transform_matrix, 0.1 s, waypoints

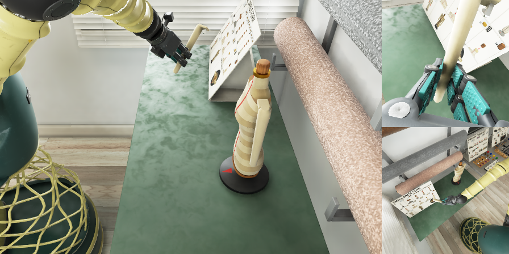R 690 -43 178, 59 30 -75, 46 -89 0, 19. Base. Camera 373 -929 698, 28 70 -66, 93 -36 1
matrix: 0.667 0.459 0.587 0.690 0.344 -0.888 0.305 -0.043 0.661 -0.001 -0.750 0.178; gripper: 0.019
base: 0.000 0.000 0.000

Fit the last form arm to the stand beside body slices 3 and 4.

matrix: 0.606 0.300 0.737 0.696 0.188 -0.954 0.233 -0.098 0.773 -0.003 -0.634 0.190; gripper: 0.009
